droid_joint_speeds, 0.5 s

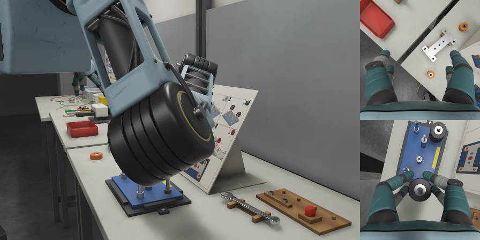R joints -15 41 -16 138 -126 84 -136, 286 -122 126, 2 48 -88, 100 -4 0, 15, tips 19 -19 129, 19 12 127, -19 31 131, -19 -31 131. L joints -24 52 28 134 -137 91 -48, 399 424 229, 42 20 -88, 42 -91 0, 112, tips 19 66 131, 19 -66 131, -19 -66 131, -19 66 131. Torso joints 842. Base. Camera -180 -676 353, 67 72 -19, 73 -68 0

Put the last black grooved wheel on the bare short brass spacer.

[0.12, -0.10, -0.19, -0.23, -0.09, -0.08, -0.10, 0.86, 0.000, 0.000, 0.000, 0.000, 0.000, 0.000, 0.000, 0.000, 0.000, 0.000, 0.000, 0.000, 0.00, 0.00, 0.00, 0.00, 0.00, 0.00, 0.00, 0.00, 0.000, 0.000, 0.000, 0.000, 0.000, 0.000, 0.000, 0.000, 0.000, 0.000, 0.000, 0.000, 0.000, 0.000, 0.000, 0.000]
